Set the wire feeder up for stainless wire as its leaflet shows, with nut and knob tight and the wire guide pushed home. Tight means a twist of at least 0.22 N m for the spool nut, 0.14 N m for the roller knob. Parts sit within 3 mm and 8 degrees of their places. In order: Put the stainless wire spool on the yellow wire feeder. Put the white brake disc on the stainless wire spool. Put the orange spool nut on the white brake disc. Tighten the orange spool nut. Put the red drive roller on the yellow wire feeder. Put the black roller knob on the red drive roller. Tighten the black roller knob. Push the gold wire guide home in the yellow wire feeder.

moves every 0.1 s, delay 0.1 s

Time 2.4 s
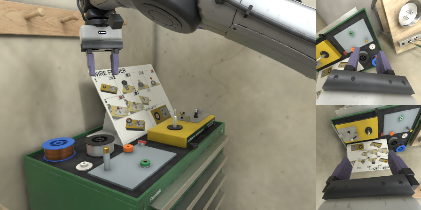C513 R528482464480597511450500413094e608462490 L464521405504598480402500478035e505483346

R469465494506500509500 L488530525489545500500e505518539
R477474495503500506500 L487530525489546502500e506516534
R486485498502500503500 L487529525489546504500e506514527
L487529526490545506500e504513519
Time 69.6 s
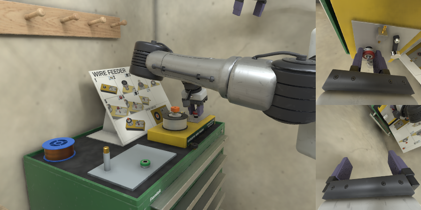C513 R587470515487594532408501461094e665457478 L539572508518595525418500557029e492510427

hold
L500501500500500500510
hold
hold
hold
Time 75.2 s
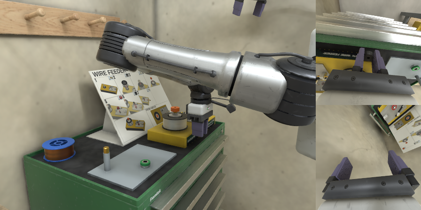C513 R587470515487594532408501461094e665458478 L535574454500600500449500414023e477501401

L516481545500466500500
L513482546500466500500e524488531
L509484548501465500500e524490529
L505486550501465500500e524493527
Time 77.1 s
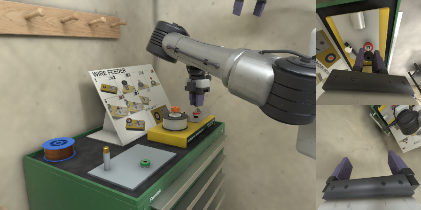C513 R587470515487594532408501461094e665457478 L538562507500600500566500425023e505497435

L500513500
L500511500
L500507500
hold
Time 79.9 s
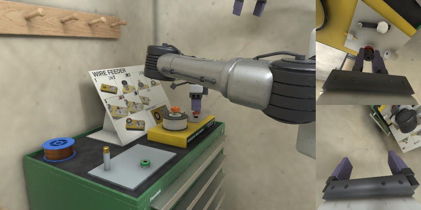C513 R587470515487594532408501461094e665457478 L538567507501600499531501595023e501512435

L500500500500558499500
L500500500500558499500e500502500
L500500500501558499500
L500500500501558499500
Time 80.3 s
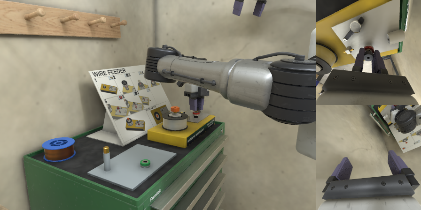C513 R587470515487594532408501461094e665457478 L538567507500600498592500539023e501514436

L500500500500554499500e500500500
L500500500500534500500
L500500500500513500500
hold
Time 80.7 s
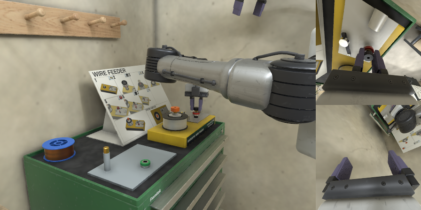C513 R587470515487594532408500461094e665457478 L538567507499600499595500470023e501514436

hold
L500500500500499500510
L500500500500494500508
L500500500500474500500
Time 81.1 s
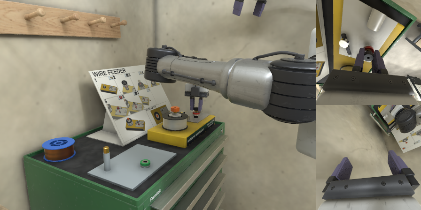C513 R587470515487594532408501461094e666457478 L538567507499600499596500471025e501514435

L500500500500452500500
L500500500500442500500e500499500
L500500500500440500500
L500500500500439500500e499495498
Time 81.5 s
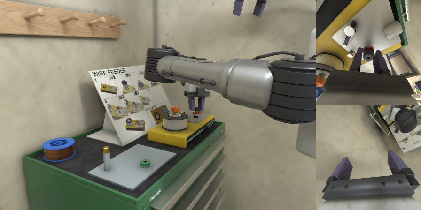C513 R587470515487594532408501461094e666457478 L538567507500600499593500536031e501514435

L500500500500439500500
L500500500500439500500e501495501
L500500500500439500500
L500500500500439501500
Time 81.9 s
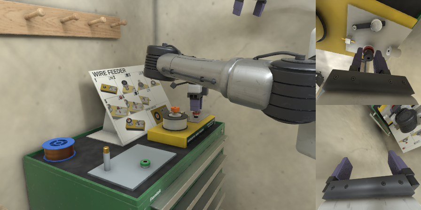C513 R587470515487594532408501461094e665457478 L538567507501600499530500595031e501512435

L500500500500439501500e501494500
L500500500500439500500
L500499500500439500500
L500501500499439500500e502496501
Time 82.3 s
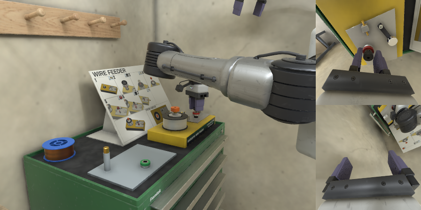C513 R587470515487594532408501461094e665457478 L538567507501600500445500583031e501510435

L500500500499439500500
L500500500500439500500e502493501
L500500500500439500500
L500500500500439500500e502492500
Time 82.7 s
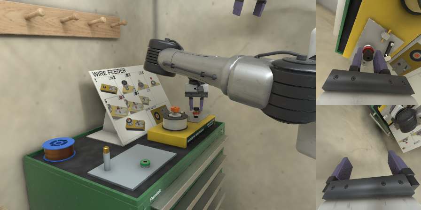C513 R587470515487594532408501461094e665457478 L538567507500600500400500509031e501509435

L500500500500439500500
L500500500500439500500
L500500500499440500500e502494500
L500500500499439500500
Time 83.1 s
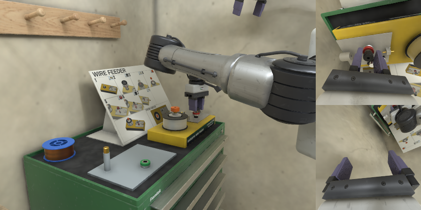C513 R587470515487594532408501461094e665457478 L538567507500600500431500428031e502506435

L500499500500439500500
L500500499500439500500e502493500
L500500499500440500500
L500499501500439501500e504490500
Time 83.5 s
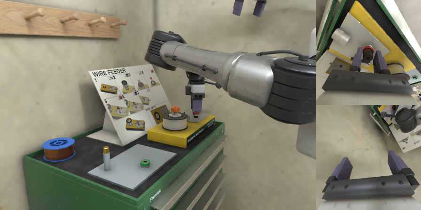C513 R587470515487594532408501461094e666457478 L538567507500600500513500401031e503504435

L500500501500443500500
L500500500500464500500
L500500499500486500500
hold
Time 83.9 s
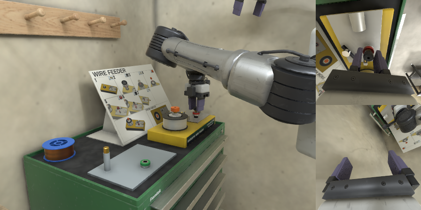C513 R587470515487594532408501461094e665457478 L538567507500600500570500429031e504501436

hold
L500500500500502500483
L500500500500506500500
L500500500500526500500e500501500
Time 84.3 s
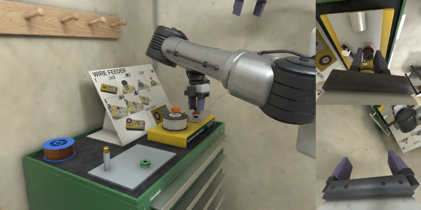C513 R587470515487594532408501461094e665457478 L538567507500600500569500428031e504501436

L500500500500548500500
L500500500500559500500
L500500500500561500500e497508500
L500500500500561499500
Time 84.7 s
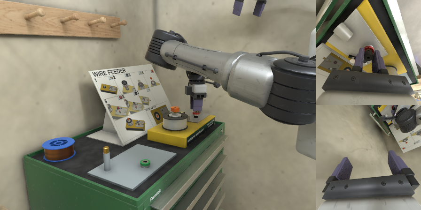C513 R587470515487594532408501461094e665457478 L538567507500600500497500400023e503504436

L500500500500561500500e498506500
L500500499500561500500
L500500499500561500500e499505501
L500500499500561500500
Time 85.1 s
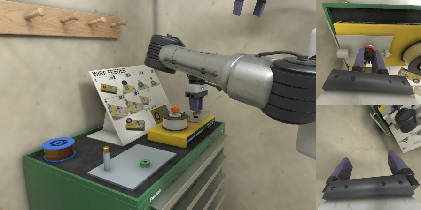C513 R587470515487594532408501461094e665457478 L538567507500600500427500431023e502506435

L500500499500561500500e499506501
L500500499500561500500
L500500499500561500500e499503500
L500500499499561500500
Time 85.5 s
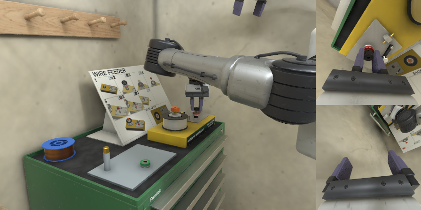C513 R587470515487594532408501461094e665457478 L538567507500600500403500524023e501509435

L500501499499561500500
L499501499500561500500e498504499
L499501499500561499500
L499501499500561500500
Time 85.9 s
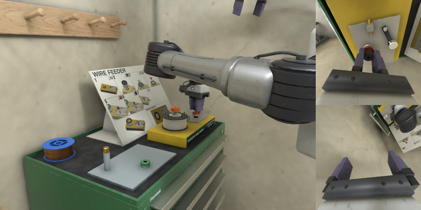C513 R587470515487594532408501461094e665457478 L538567507500600500449500586023e501510435

L499501499500561500500e500503501
L499501500500561500500
L499501500500561500500
L499501500500561500500e499503499
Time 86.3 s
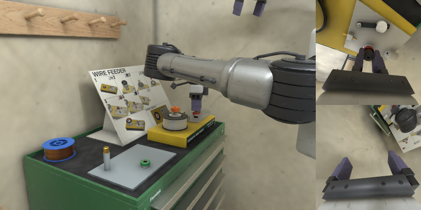C513 R587470515487594532408501461094e665457478 L538567507500600500545500589023e501513435

L499501500500561500500
L499501500500561500500
L499501500500561500500e499503499
L499501500501561500500
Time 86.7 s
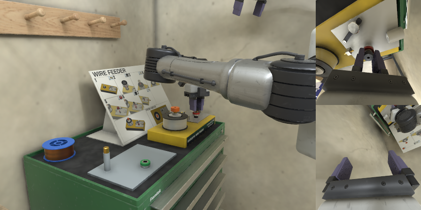C513 R587470515487594532408501461094e665457478 L538567507500600499598500521023e500514435

L500501500501557500500
L500501500500536500500
L500501500500514500500
hold
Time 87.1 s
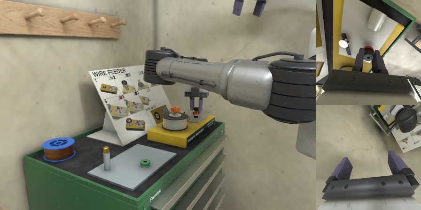C513 R587470515487594532408501461094e665457478 L538567507500600500594500467023e500515435

hold
L500501500500499500510e501497501
L500501500500494500507e501497501
L500501500500473500500
L500501500500452500500e501498501
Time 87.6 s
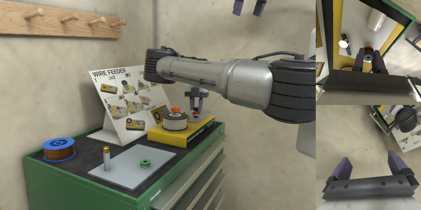C513 R587470515487594532408501461094e666457478 L538567507500600500597500474023e500514435

L500501500500441500500
L500499501500439500500e501495500
L500499500500439500500
L500499500500439500500
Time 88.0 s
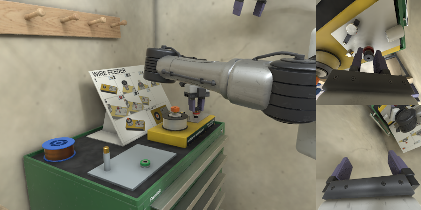C513 R587470515487594532408501461094e665457478 L538568507500600500589500546030e500514435

L500500500500439500500e501497501
L500500500500439500500
L500500500500439500500e501494500
L500501500500439500500
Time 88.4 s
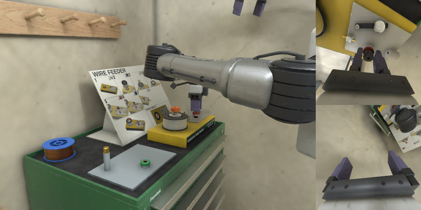C513 R587470515487594532408501461094e665457478 L538567507500600500520500598030e501512435

L500500500500439500500
L500499500500439500500e500495499
L500499500499439500500
L500500500499439500500e502492500
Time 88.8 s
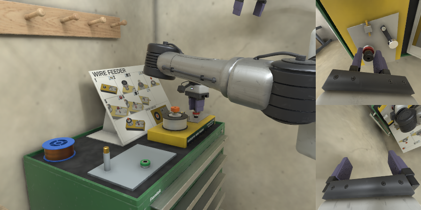C513 R587470515487594532408501461094e665457478 L538568507500600500428500569030e501510435

L500501500500439500500
L500500500500439500500
L500499500500439500500e501495500
L500499500500439500500
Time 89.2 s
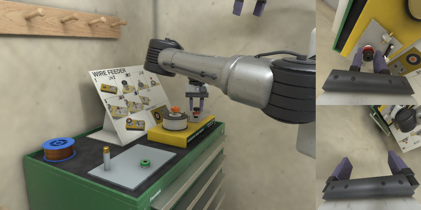C513 R587470515487594532408501461094e665457478 L538568507500600500400500498030e501508435

L500500500500439500500e502492500
L500501500500439500500
L500500500500439500500
L500500500500439500500e503493501
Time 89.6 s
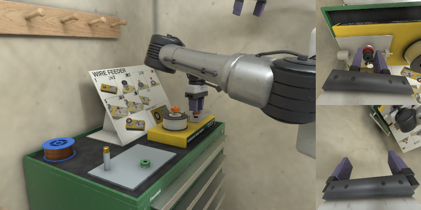C513 R587470515487594532408501461094e665457478 L538568507500600500439500421030e502506435

L500500500500439500500
L500499500500439500500
L500500500500439500500e503492501
L500500500500443500500
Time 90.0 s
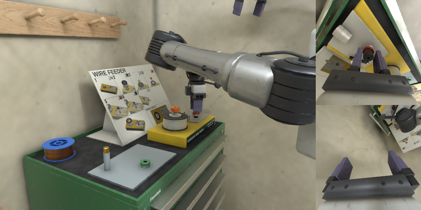C513 R587470515487594532408501461094e665457478 L538568507500600500523500403030e503503435

L500500500500464500500
L500500500500486500500
hold
hold
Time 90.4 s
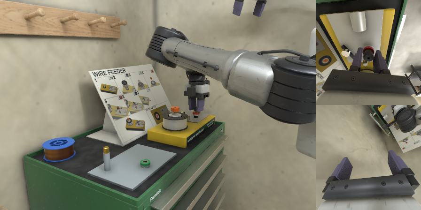C513 R587470515487594532408501461094e666457478 L538568507500600500571500429030e504501436

L500500500500502500483
L500500500500507500500
L500500500500526500500
L500500500500547500500e498504499
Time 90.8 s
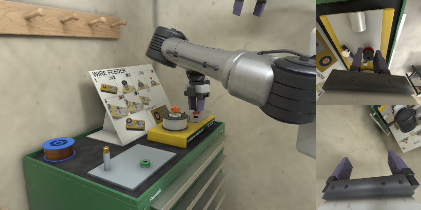C513 R587470515487594532408500461094e666457478 L538568507500600500564500423030e504502436

L500500500500558500500
L500501500500561500500
L500501500500562500500e498507500
L500501500500562500500
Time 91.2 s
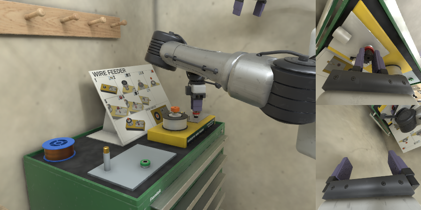C513 R587470515487594532408501461094e665457478 L538568507500600500498500400023e503504436

L500501500500561500500
L500501500500561500500e498505499
L500501500500561500500
L500501500500561500500
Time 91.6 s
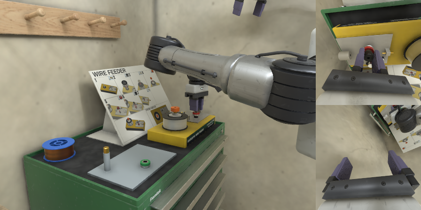C513 R587470515487594532408501461094e665457478 L538568507500600500414500449022e502507435

L500501500500561500500e498506499
L500501500500561500500
L500501500500561500500e499505500
L500501500500561500500
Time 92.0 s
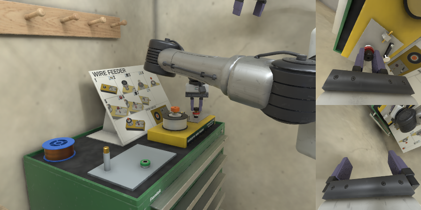C513 R587470515487594532408501461094e665457478 L538568507500600500403500524022e501509435

L500501500500561500500e499502499
L500501500500561500500
L500501500500561500500
L500501500500561500500e499506500
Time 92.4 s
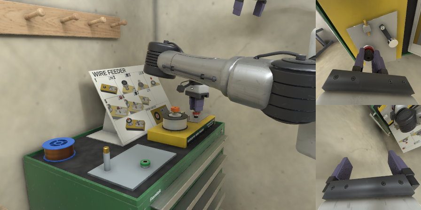C513 R587470515487594532408500461094e665457478 L538568507500600500458500591022e501511435

L500501500500561500500
L500501500500561500500e500501500
L500501500500562500500
L500501500500561500500
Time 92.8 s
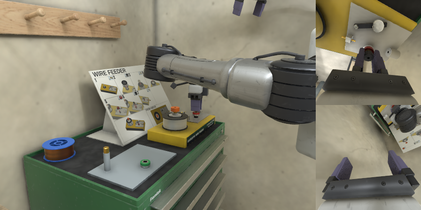C513 R587470515487594532408501461094e665457478 L538568507500600500554500584022e501513435

L500501500500561500500e499503499
L500501500500561500500
L500501500500561500500
L500501500500557500500e499503499
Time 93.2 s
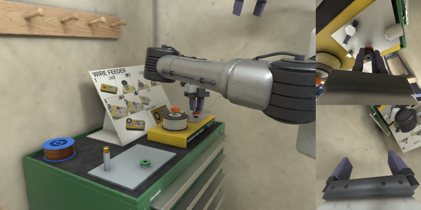C513 R587470515487594532408500461094e665457478 L538568507500600500598500521022e500514435

L500501500500536500500
L500501500500514500500
hold
hold
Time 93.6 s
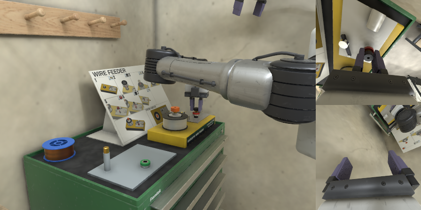C513 R587470515487594532408501461094e665457478 L538568507500600500594500466022e500515435

L500501500500498500510
L500501500500493500508
L500501500500473500500
L500501500500452500500e501497501
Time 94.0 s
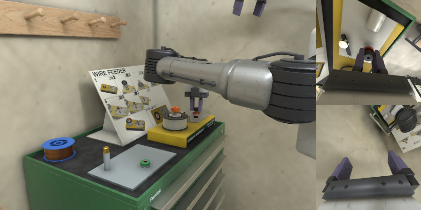C513 R587470515487594532408501461094e665457478 L538568507500600500597500474022e500515435

L500501500500441500500
L500499500500439500500
L500499500500439500500e500495499
L500500500500439500500
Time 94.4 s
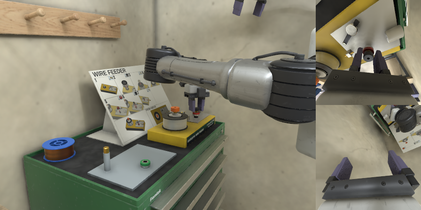C513 R587470515487594532408501461094e665457478 L538568507500600500589500546030e500514435

L500500500500439500500
L500500500500439500500e501497501
L500499500500438500500
L500499500500439500500e501494500
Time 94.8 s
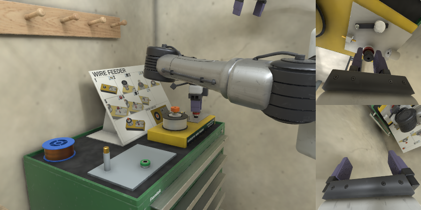C513 R587470514487594532408501461094e665457478 L538568507500600500509500600030e501512435

L500501500499439500500
L500500500499439500500e502496501
L500500500500439500500
L500500500500439500500e501494500
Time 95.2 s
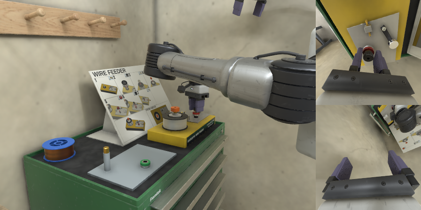C513 R587470515487594532408501461094e665457478 L538568507500600500428500569030e501511435

L500500500500438500500
L500499500500439500500e502493501
L500500500500439500500
L500500500500439500500
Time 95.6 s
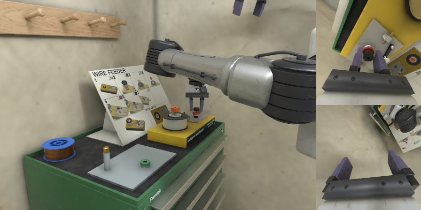C513 R587470515487594532408501461094e665457478 L538568507500600500401500487030e502508435

L500500500500439500500e502494501
L500500500500439500500
L500500500500439500500e502492500
L500500499500439500500
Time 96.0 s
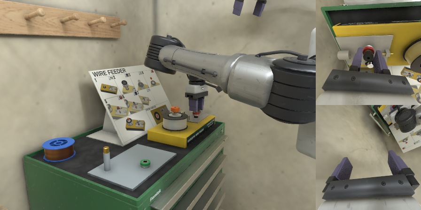C513 R587470515487594532408501461094e666457478 L538568507500600500448500414030e502506436

L500499500500439500500
L500500500500439500500e503493501
L500500500500439500500
L500500500500443500500e504491501
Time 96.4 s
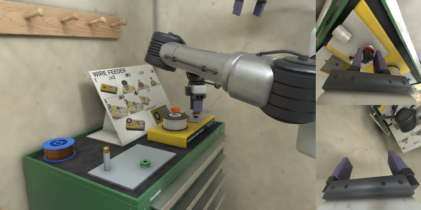C513 R587470515487594532408501461094e666457478 L538568507500600500524500403030e503504436

L500501500500464500500
L500500500500487500500
hold
hold
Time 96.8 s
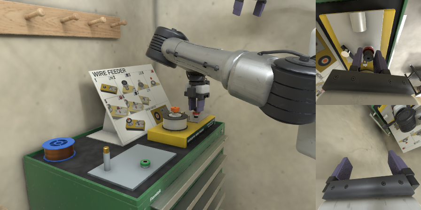C513 R587470515487594532408501461094e665457478 L538568507500600500571500430030e504501436

L500500500500501500483
L500500500500506500500
L500500500500526500500
L500500500500548500500
L500500500500559500500e498506500
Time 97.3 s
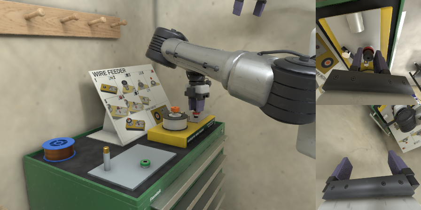C513 R587470515487594532408501461094e665457478 L538568507500600500551500414025e503503436

L500500500500561500500
L500500500500561500500
L500500500500561500500e498507500
L500500500500561500500
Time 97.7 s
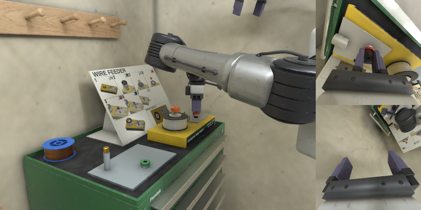C513 R587470515487594532408501461094e665457478 L538568507500600500465500406023e502506435

L500500500500561500500e499504500
L500500500500561500500
L500500499500561500500
L500500499500562500500e498504499
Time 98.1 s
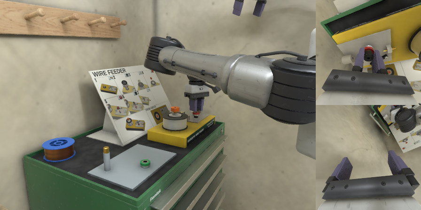C513 R587470515487594532408501461094e665457478 L538568507500600500405500469023e501509435

L500500499500561500500
L500500500500561500500
L500500500500561500500e500504501
L500501500500561500500
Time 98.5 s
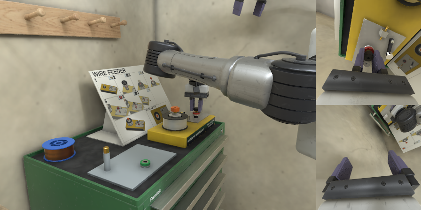C513 R587470515487594532408501461094e665457478 L538568507500600500416500554023e501511435

L500501499500561500500
L500501499500561500500e499504500
L500501500500561500500
L500501500500561500500e500502500
